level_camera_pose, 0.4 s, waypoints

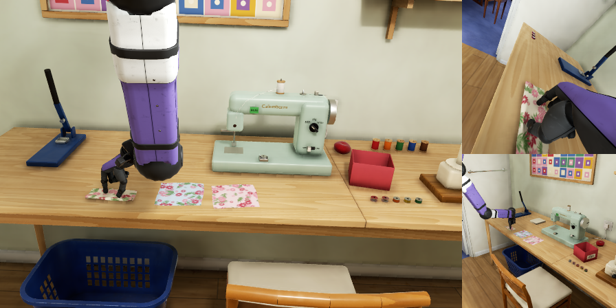R -329 591 1021, 3 100 -1, -89 3 45, 8, tips 21 34 122, 21 86 123, 5 29 74, -8 26 68, -18 29 65. Base. Camera 1366, 1 41 91, 100 -4 0
R418648505503600499411503545008t500500500i500500500m500500500r500500500l500500500 B500500500

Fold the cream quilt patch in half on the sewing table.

R418649504502600498415503553009t499500500i500501500r499500500l502500500
